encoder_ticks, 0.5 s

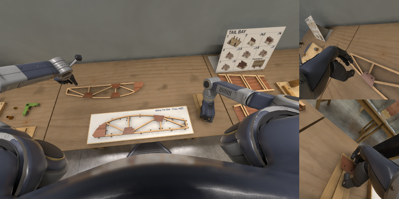R joints 66 65 -120 70 83 -91 -167, 302 -396 8, 0 1 -100, -100 0 0, 30, tips 16 16 107, 16 78 107, 6 43 74, -10 40 66, -21 39 60. L joints 53 94 -126 81 -124 57 -75, 547 425 151, 0 0 -100, -58 -82 0, 18, tips 15 -30 124, 24 -64 125, 6 -64 125, -9 -40 66, -21 -39 59. Torso joints 736. Base. Head -6 63. Camera 97 -6 717, 45 -5 -89, -10 -100 0
2799,2791,688,2846,2991,1008,145,30,16,16,107,16,78,107,6,43,74,-10,40,66,-21,39,60,2646,3121,618,2971,639,2692,1190,18,15,-30,124,24,-64,125,6,-64,125,-9,-40,66,-21,-39,59,736,0,0,2048,1983,2764

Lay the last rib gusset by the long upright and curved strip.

2797,2789,687,2843,2991,1008,144,18,17,22,107,17,68,108,6,43,74,-10,41,66,-22,40,60,2646,3122,618,2971,639,2692,1190,19,15,-30,124,23,-64,125,6,-64,125,-9,-40,67,-21,-39,60,736,0,0,2048,1983,2764
